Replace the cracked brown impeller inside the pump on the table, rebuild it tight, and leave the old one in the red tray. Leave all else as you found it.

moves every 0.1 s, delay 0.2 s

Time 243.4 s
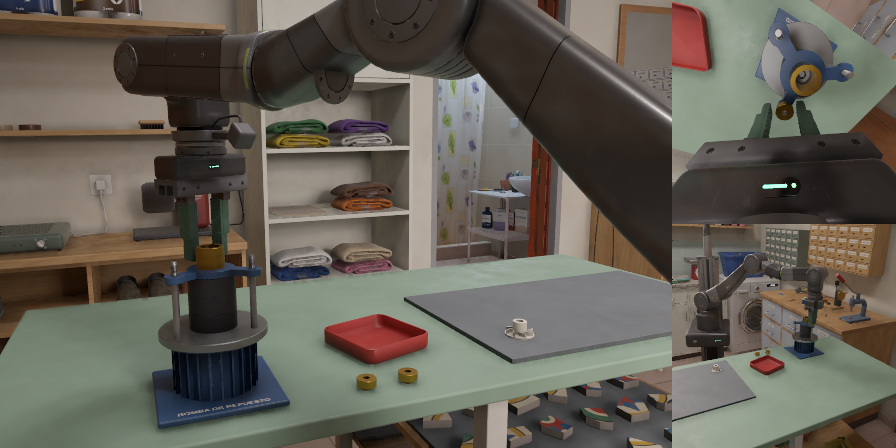C509 R458539429500600500437500422035e519477359

hold
R500499499500500500497
R499499499500500500465
hold
hold
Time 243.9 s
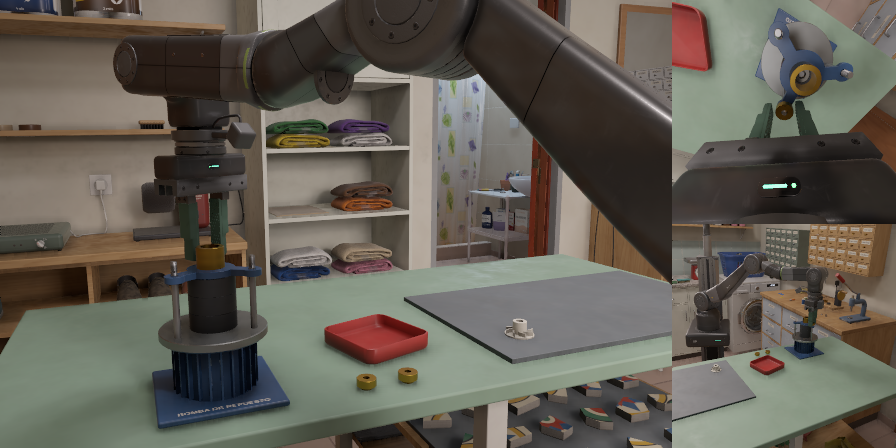C509 R458539429500600500437500422024e519477359

hold
R500498499500499500500
R500498499500496500500
R500498499500493501500
R500498499500493501500
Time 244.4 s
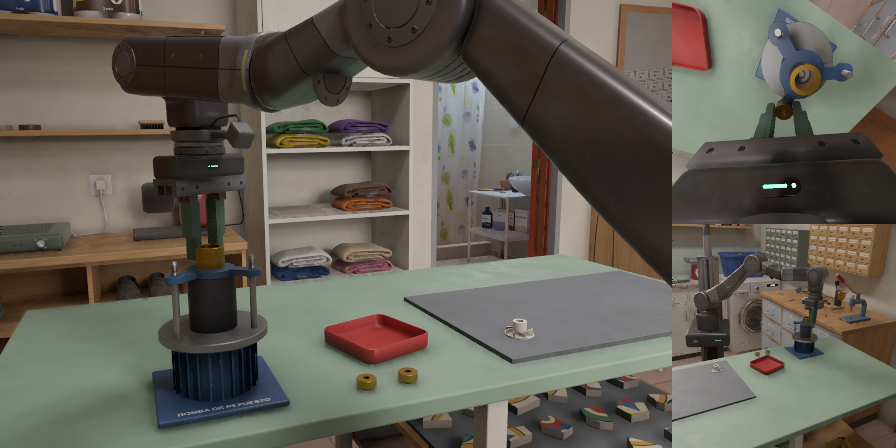C509 R458539429501600500439500421024e519478359

R501498499500493500500
R500498499500495500500
hold
hold
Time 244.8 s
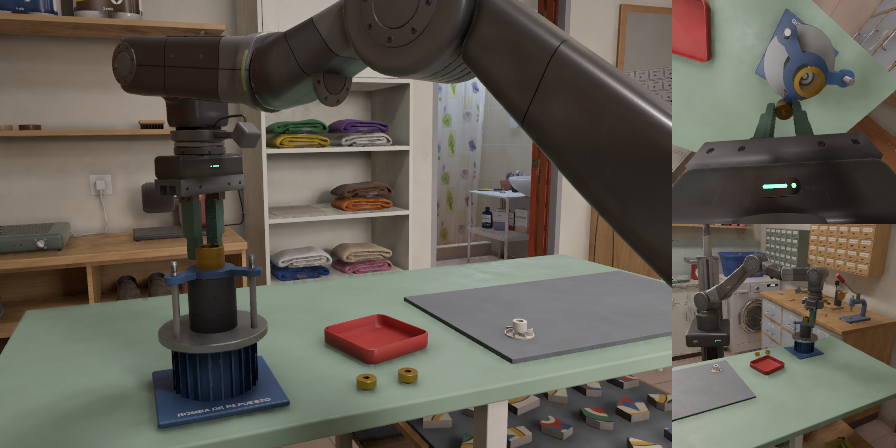C509 R458539429500600500447500415024e519477359

R501498499501500501506
hold
hold
R501498498500500500500
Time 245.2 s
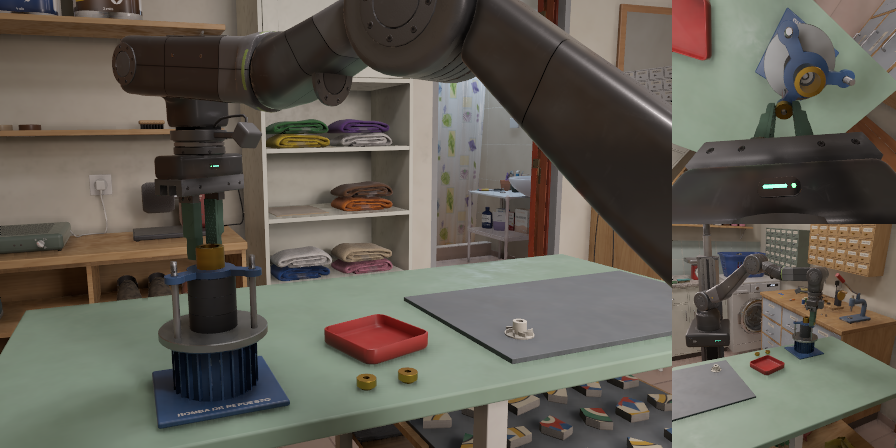C509 R457539429500600500447500415023e519477359

hold
hold
hold
R501498499
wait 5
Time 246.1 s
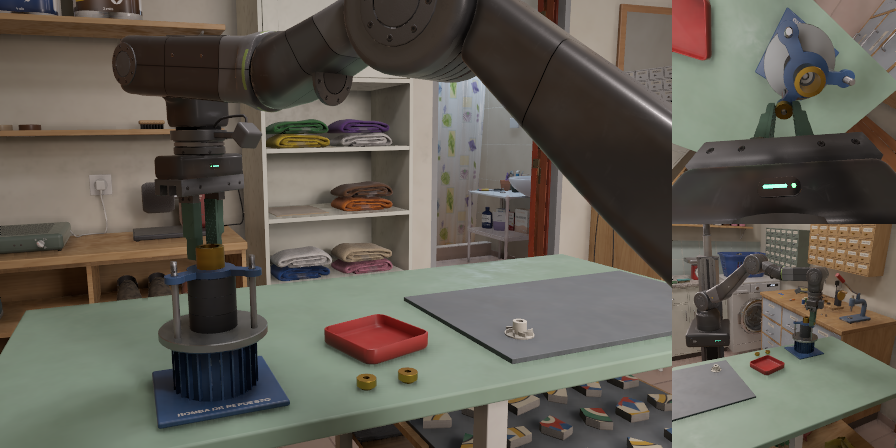C509 R457539429500600500447500415024e519477359

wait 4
R501498499500496500500
R501498499500490500500
R501498499500487500500
R501498499500485500500
R501498499500485500500
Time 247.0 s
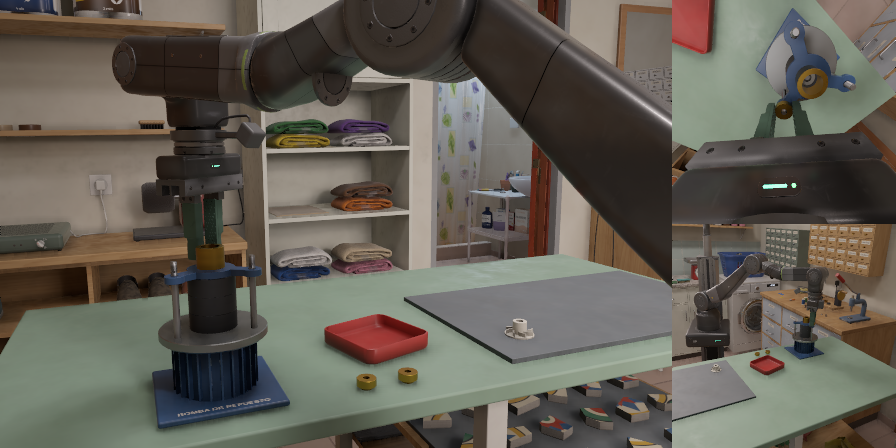C509 R457539429500600500458500409024e519477359

R501498498500485500500
R501498498500485500500
R501498498500485500500
R501498499500485500500
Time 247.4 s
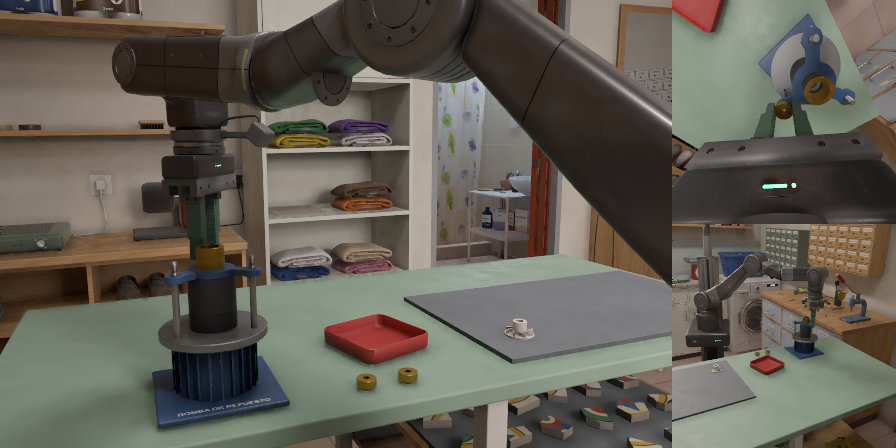C509 R457539429500600500481500402024e519477359

R501498499500485500500
R501498499500485500500
R501498498500485500500
R501498498500485500500
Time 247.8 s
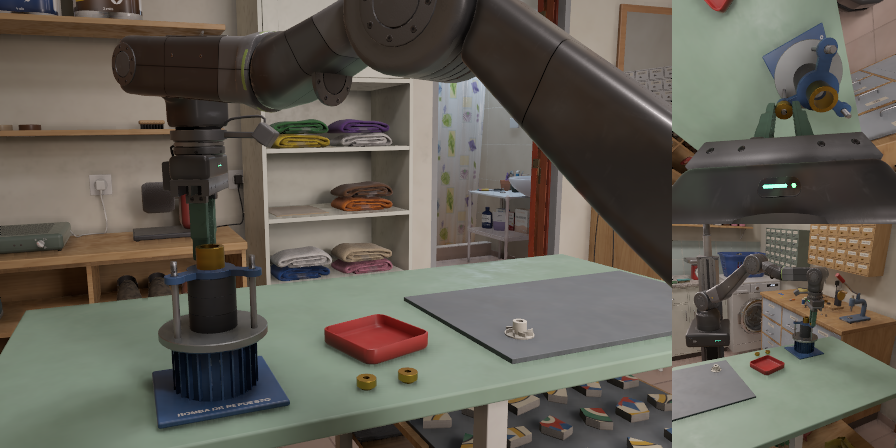C509 R457539429500600500504500400024e519477359

R501498498500485500500
R501498499500485500500
R501498499500486500500
R501498499500486500500
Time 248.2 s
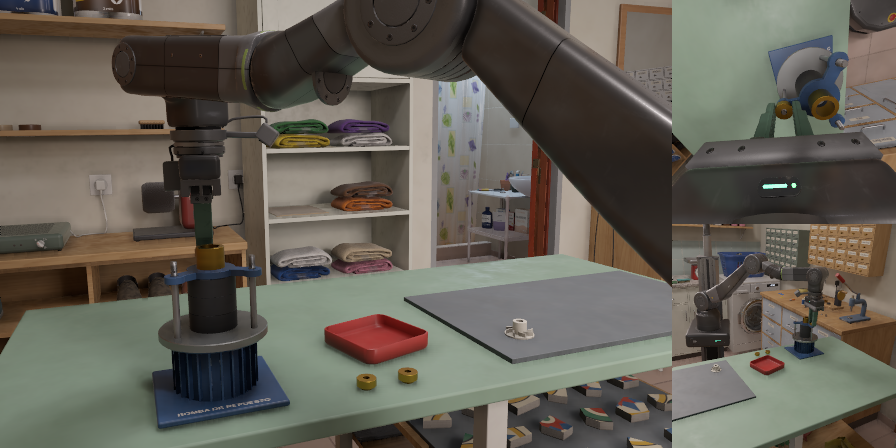C509 R457539429500600500524500403024e519477359

R501498499500485500500
R501498498500488500500
hold
hold
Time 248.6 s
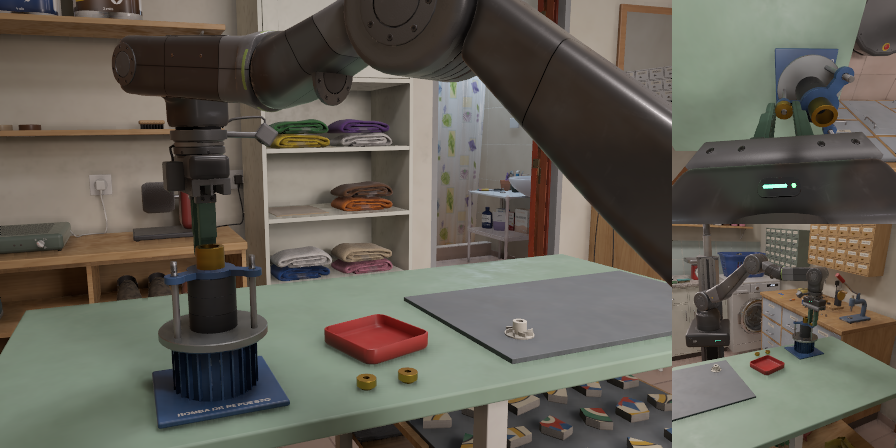C509 R457539429500600500547500411024e519477359

R501498498500498500500
R501498499500487500500
R501498499500476500500
R501498499500471500500
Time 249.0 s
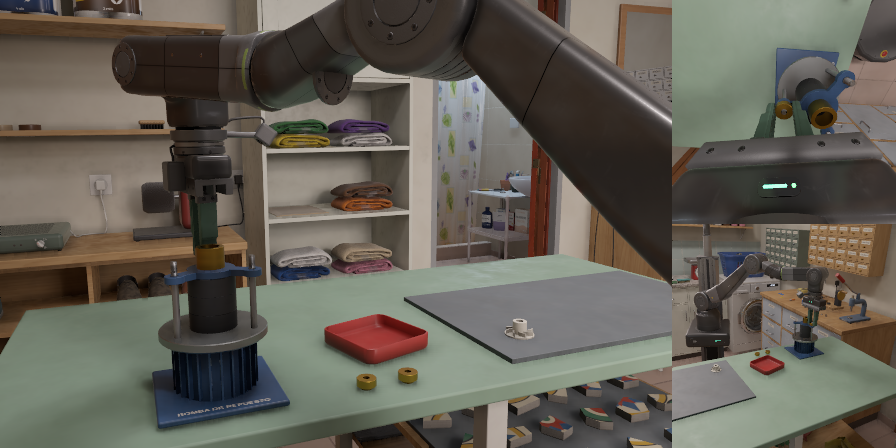C509 R457539429500600500555500416024e519477359

R501498499500470500500
R501498499500470500500
R501498498500470500500
R501498498500470500500
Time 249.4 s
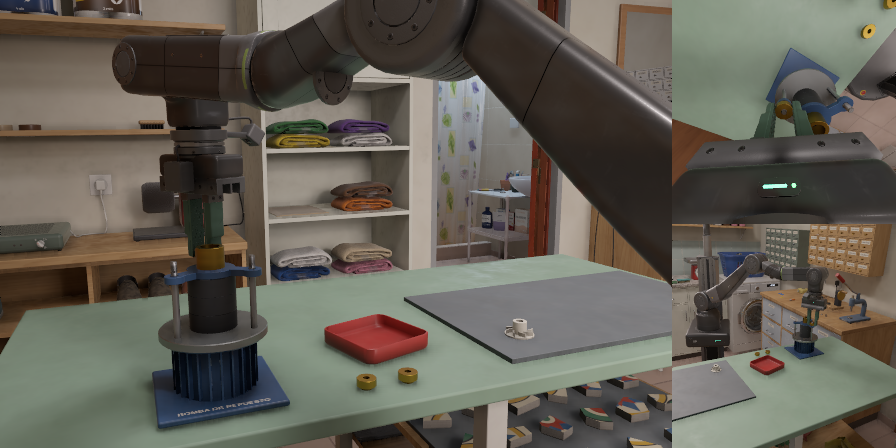C509 R457539429500600500586500449024e519477359

R501498498500470500500
R501498499500470500500
R501498499500470500500
R501498499500470500500
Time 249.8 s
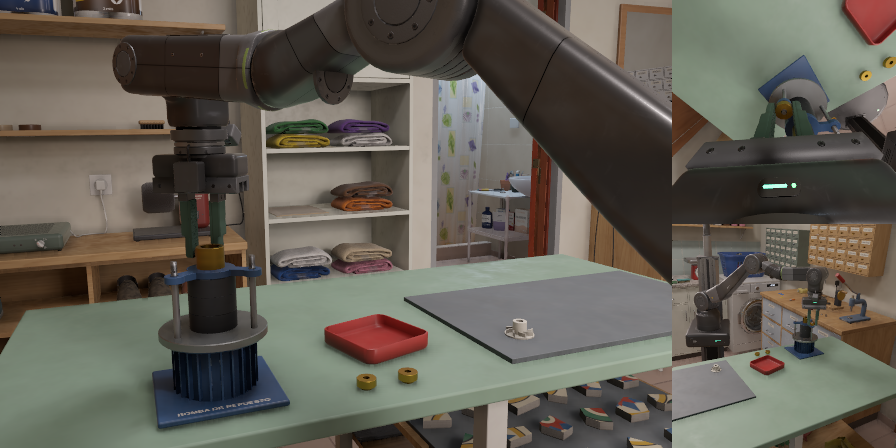C509 R457539429500600500599500488024e519477359

R501498499500473500500
R501498499500483500500
hold
hold
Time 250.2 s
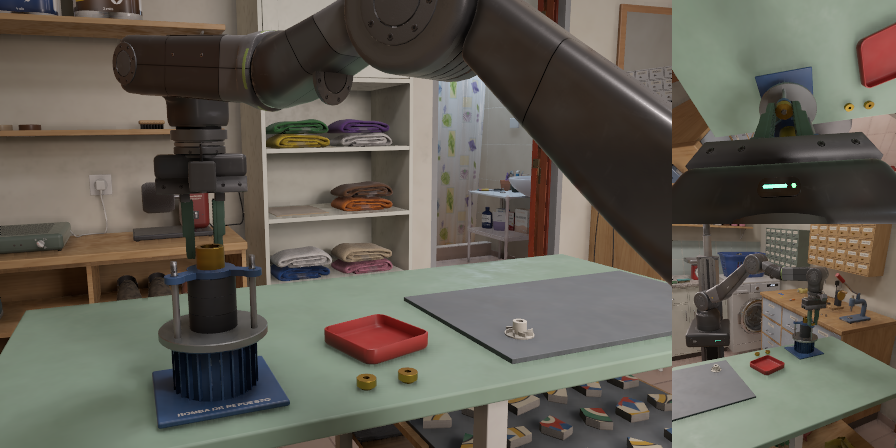C509 R457539429500600500596500529024e519477359

R501499499
hold
R501498499
hold
R501497499
hold
R501499499
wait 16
R501499499500500500514
hold
hold
hold
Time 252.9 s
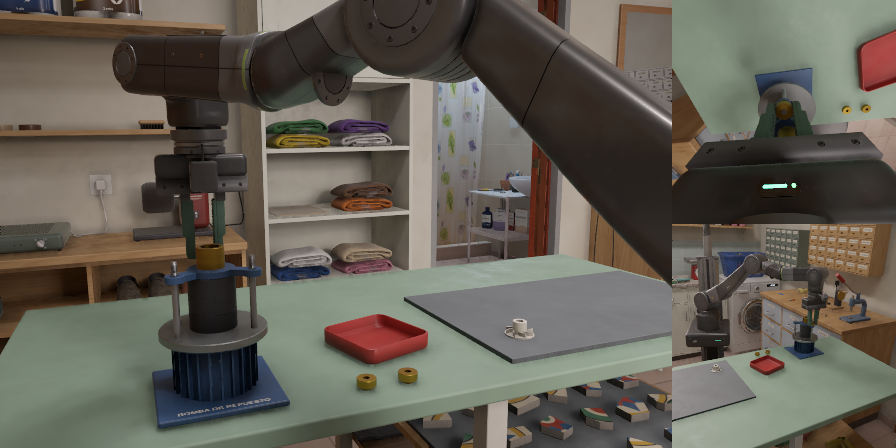C509 R457539429500600500595500531024e519477359

hold
hold
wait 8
R501499499500504500500
R501499499500515500500
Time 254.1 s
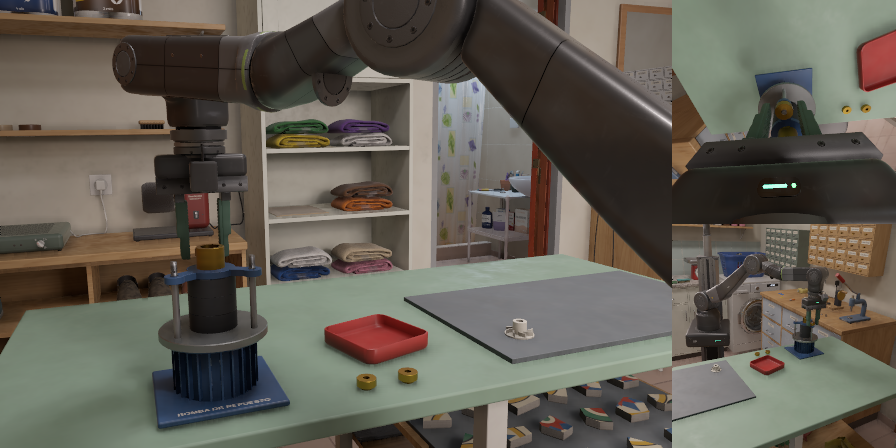C509 R457539429500600500595500531038e519477359

R501499499500526500500
R501499498500530500500
R501499498500530500500
R501498499501529500500
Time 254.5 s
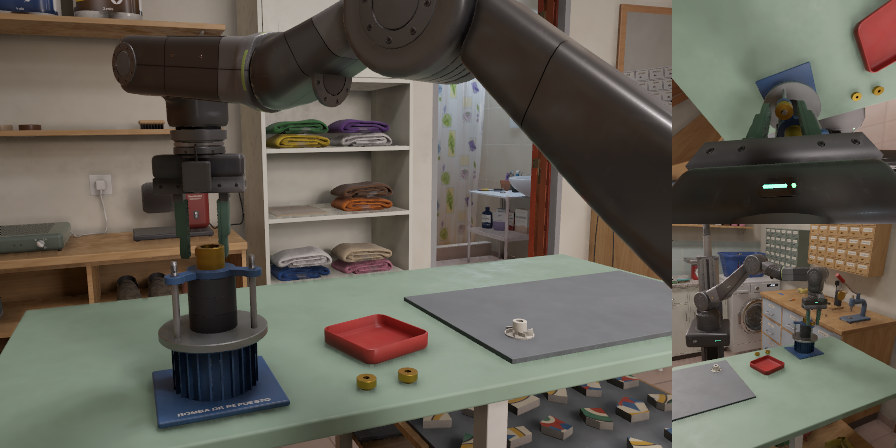C509 R457539429500600500600500498038e519477359

R502498499501529500500
R502499498500530500500
R501499499500530500500
R501499499500530500500
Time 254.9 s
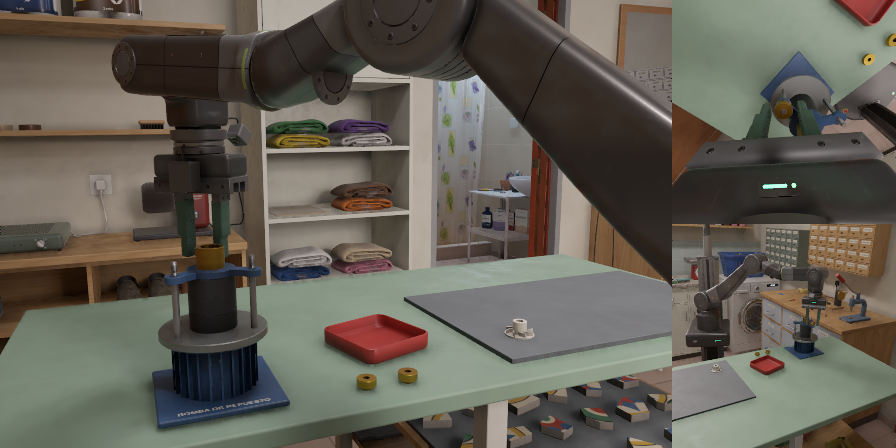C509 R458539429500600500591500459038e519477359

R501499499500530500500
R501499499500530500500
R501499499500530500500
R501499499500530500500
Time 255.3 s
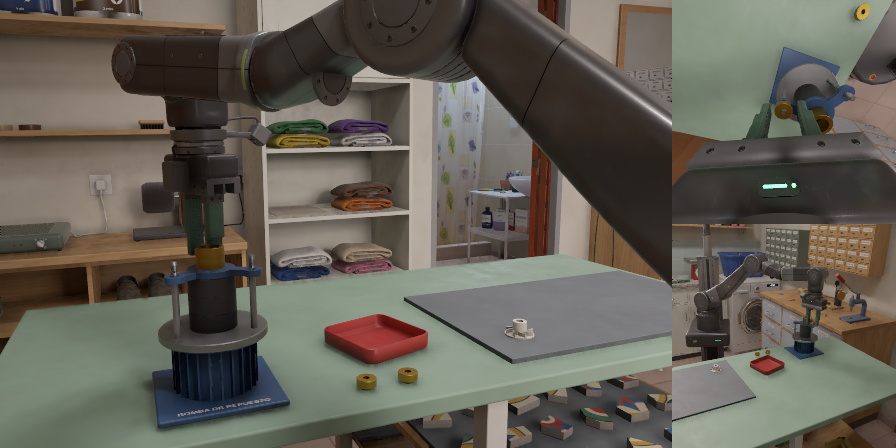C509 R457539429501600500558500419038e519477359

R501499499500529500500
R501499499500529500500
R502499499501530500500
R502499499501530500500
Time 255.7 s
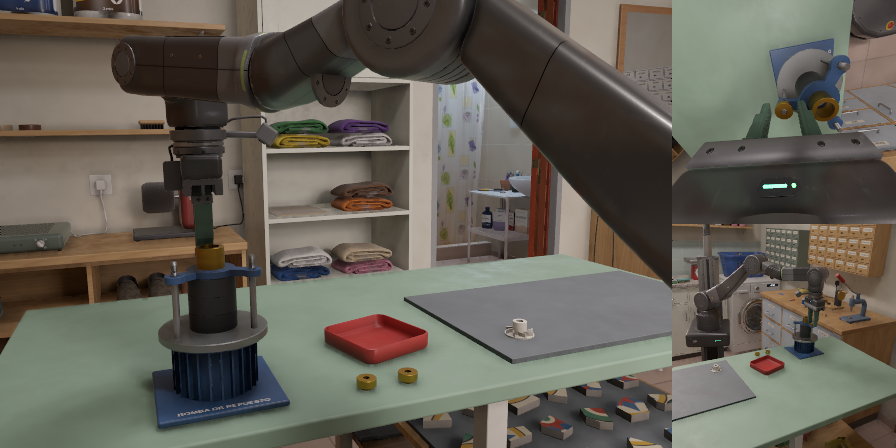C509 R457539429500600500516500401038e519478359

R501498498500530501500
R500498499500530501500
R501499499500530500500
R501499499500530500500
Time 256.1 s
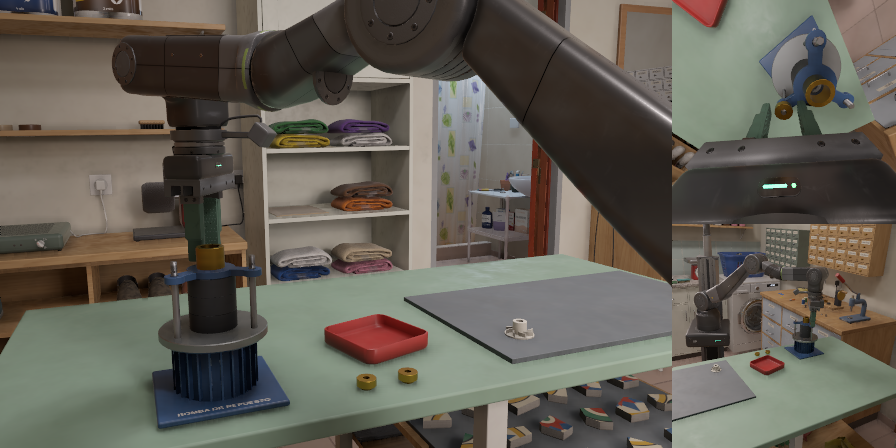C509 R457538429500600500469500405038e519477359

R501499499500529500500
R501499499500529500500
R501499499500530500500
R501499499500530500500
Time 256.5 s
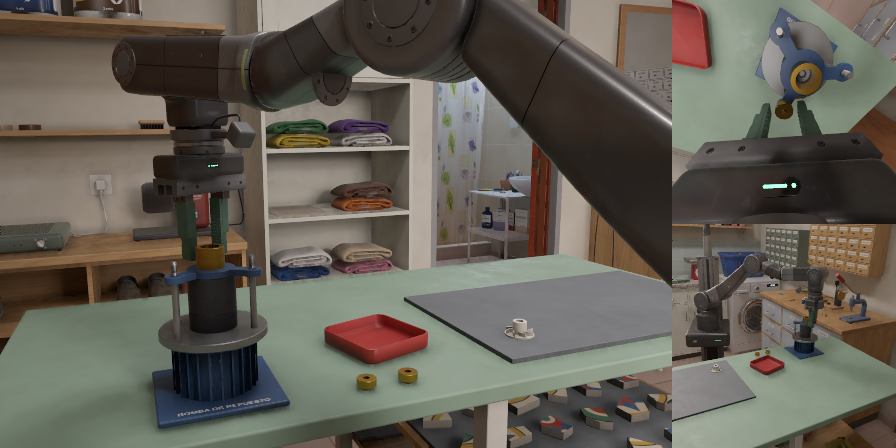C509 R457539429500600500430500428038e519477359

R501499499500530500500
R501499499500526500500
R501499499500514500500
hold
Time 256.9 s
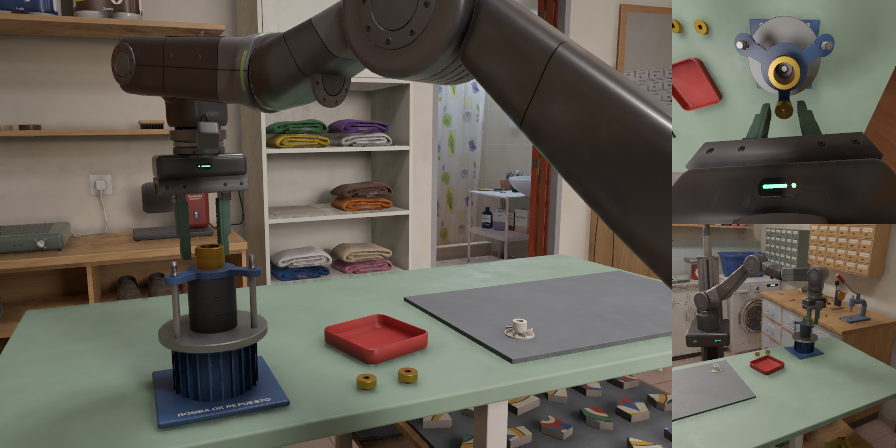C509 R457539429500600500406500465038e519478360

hold
R501499498
hold
hold
hold
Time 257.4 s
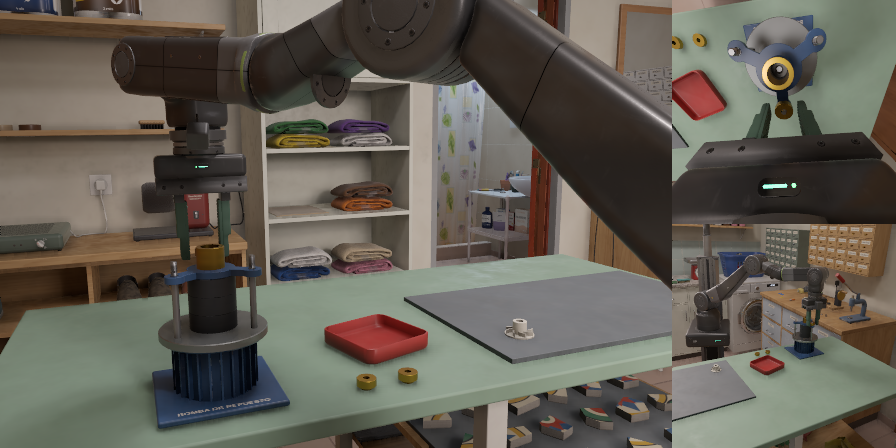C509 R457539429500600500405500468038e519478359

R502498499500500500496
hold
R501499499
hold
R501499499500500501496
hold
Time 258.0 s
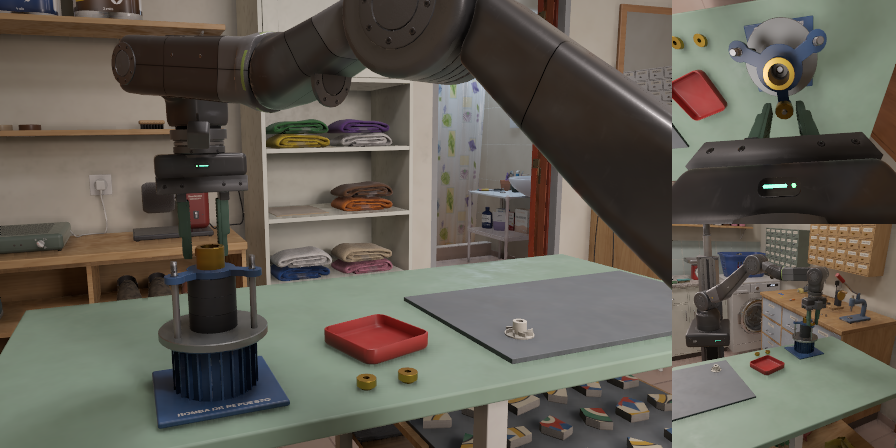C509 R458539429501600500405500468034e519478359

R501499499500500500496
R501499499
R501499498501500500496
hold
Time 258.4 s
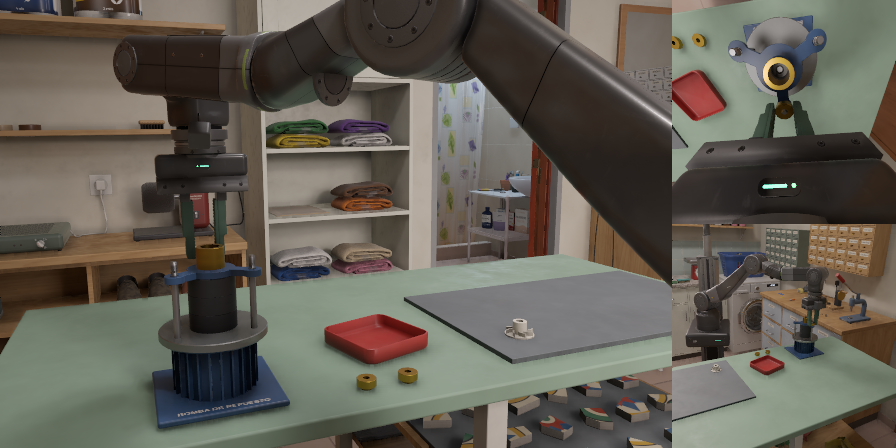C509 R457539429500600499405500468026e519478360

R501498498500500500496
R501498499
hold
hold
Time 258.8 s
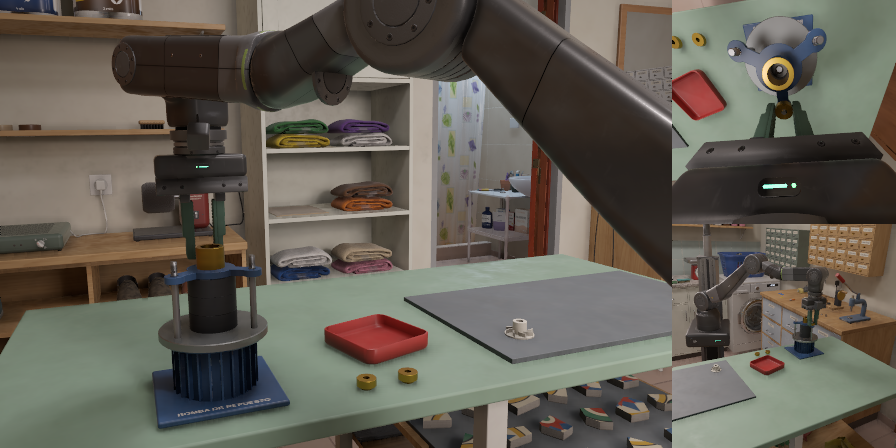C509 R457539429500600500405500468024e519477359

hold
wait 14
R501498499500495500500
R501498499500481500500
R501498499500467500500
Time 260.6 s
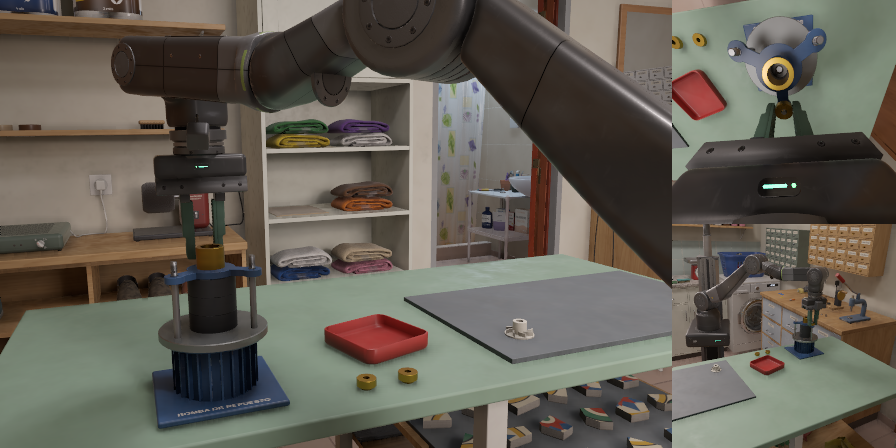C509 R457539429500600500405500468024e519477359

R501498499500462500500
R501498499500462500500
R501498499500461500500
R501498499500461500500
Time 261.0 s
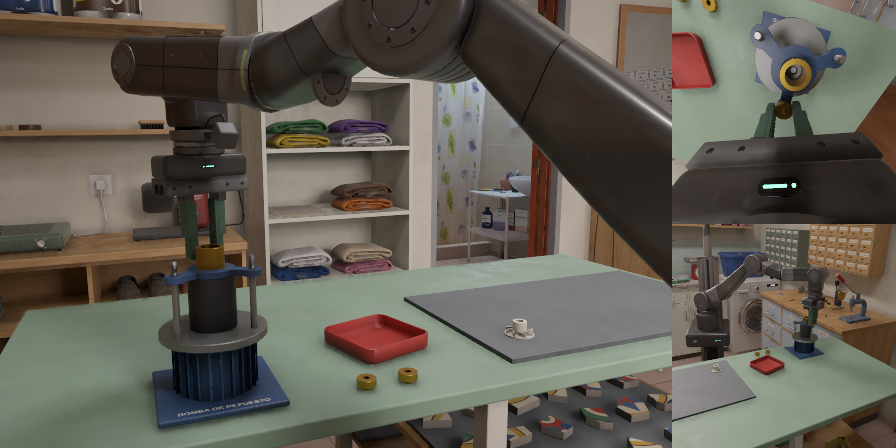C509 R457539429500600500427500432024e519477359

R501498499500462500500
R501498499500462500500
R501498499500461500500
R501498499500461500500
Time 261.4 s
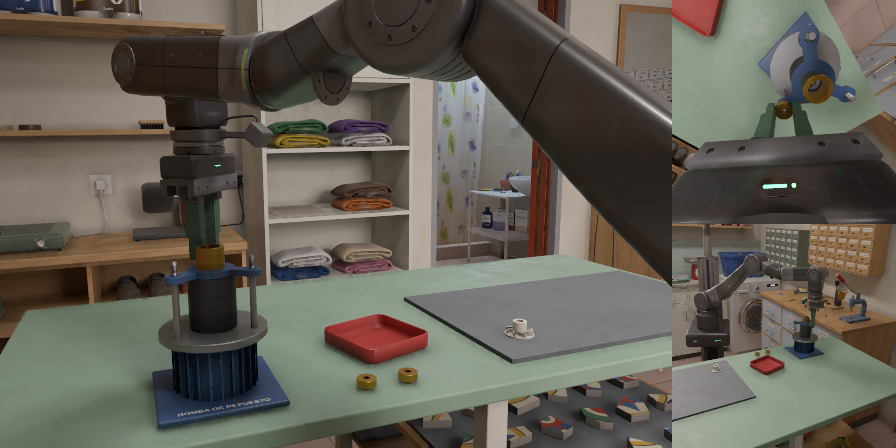C509 R457539429500600500485500401024e519477359

R501498499500462500500
R501498499500462500500
R501498499500461500500
R502498499500461500500
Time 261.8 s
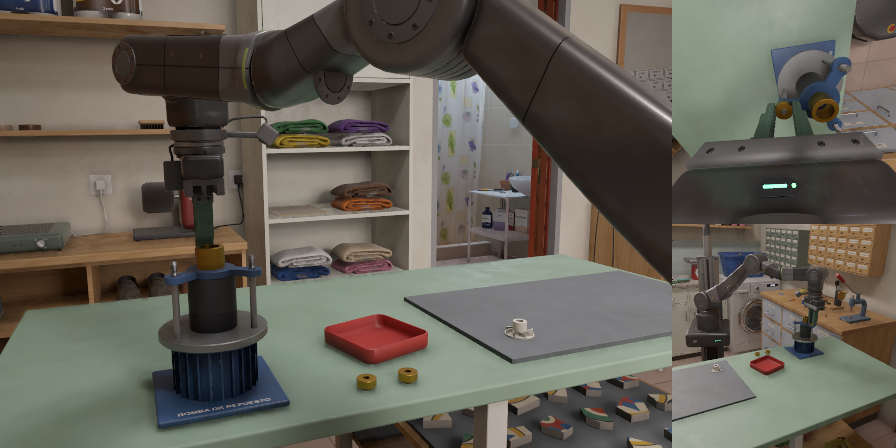C509 R457539429500600500543500410024e519477359

R502498499500462500500
R501498499500462500500
R501498499500461500500
R501498499500461500500
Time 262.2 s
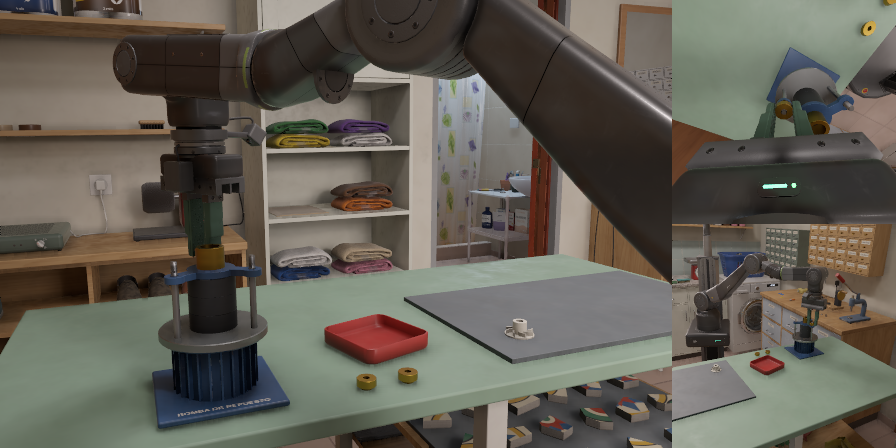C509 R457539429500600500587500450024e519477359

R501498499500462500500
R501498499500462500500
R502498499500466500500
R502498499500481500500
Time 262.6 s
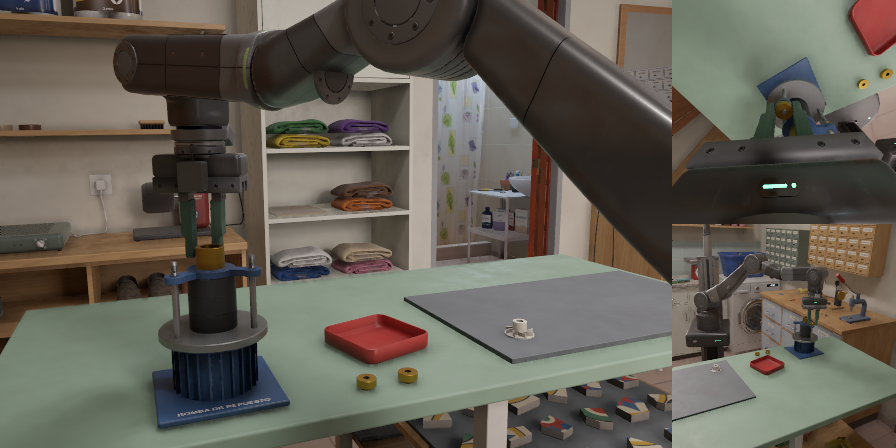C509 R457539429500600500600500507024e519477359

hold
hold
R501499499500500500500
hold
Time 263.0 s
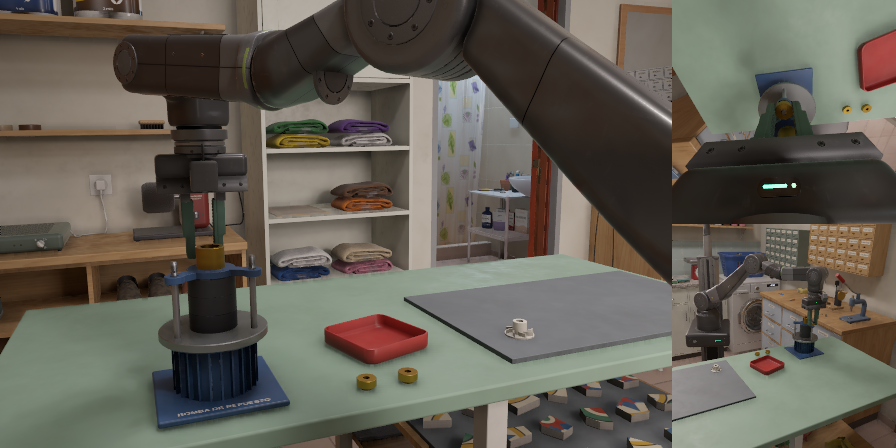C509 R458539429500600500595500531024e519477359

R501498499
hold
R501499499
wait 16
R501499499500500500515
R501499499500500500514
hold
hold
hold
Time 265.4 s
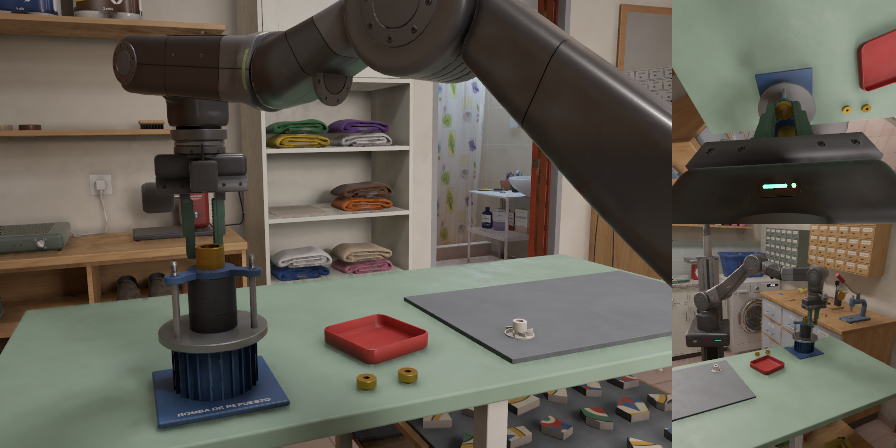C509 R457539429500600500595500531027e519477359

hold
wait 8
R501499499500503500500
R501499499500514500500
R501499499500525500500
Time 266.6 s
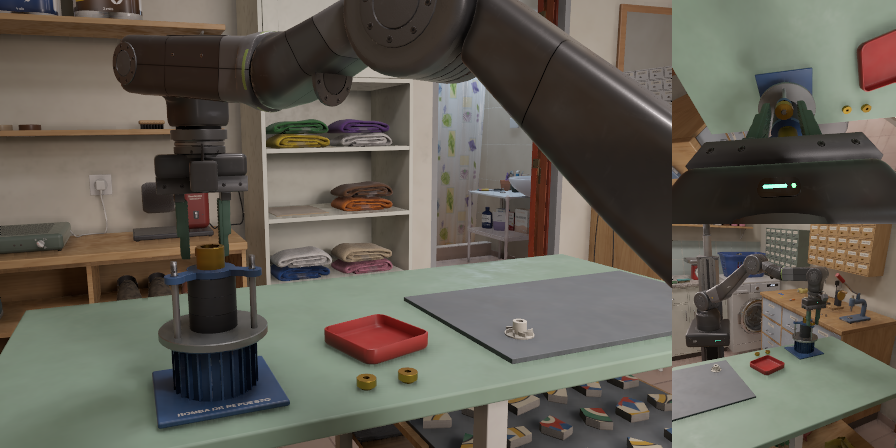C509 R457539429500600500596500529038e519477360

R501499499500529500500
R501499498500530500500
R501499498501530500500
R501498499501530500500
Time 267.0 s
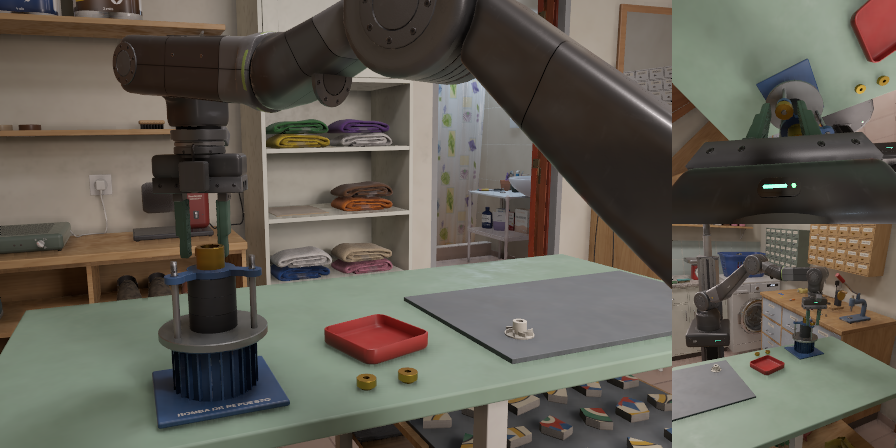C509 R457539429500600499599500488038e519477360

R501498499500530500500
R502499499500530500500
R502499499500530500500
R501498499500529501500
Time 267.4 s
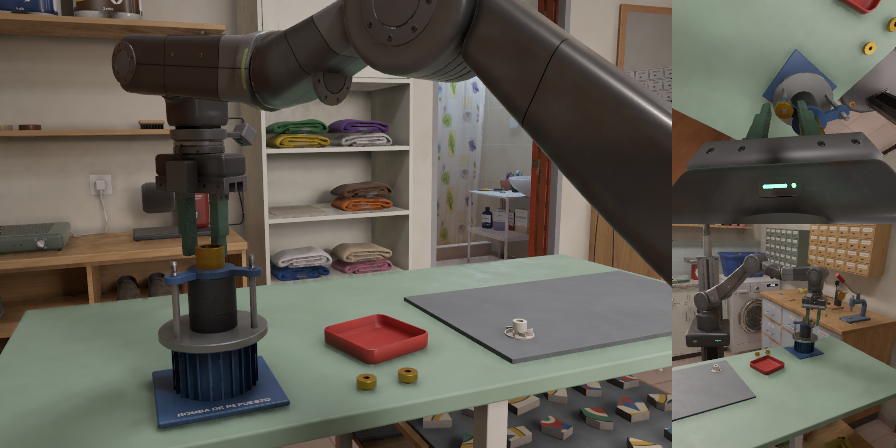C509 R457538429500600500586500449038e519477359

R500499499500529501500
R501499499500530500500
R501499499500530500500
R501499499500530500500
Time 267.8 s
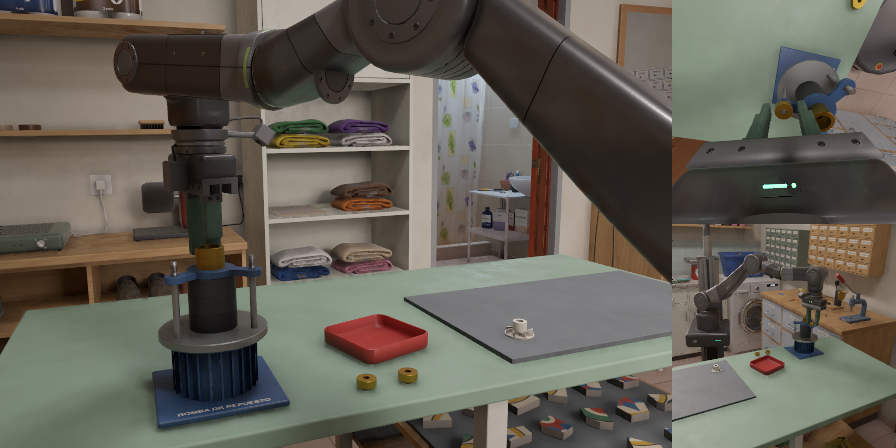C509 R457539429500600500549500413038e519477359

R501499499500530500500
R501499499500530500500
R501498499500530500500
R501498499500529500500
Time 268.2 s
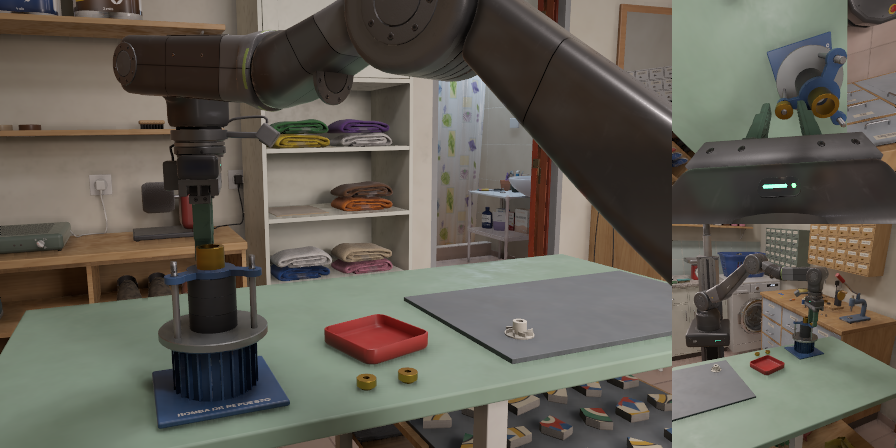C509 R457539429500600500505500400038e519477359

R501499499500529500500
R501500499500530500500
R501499499500530500500
R501499499500530500500
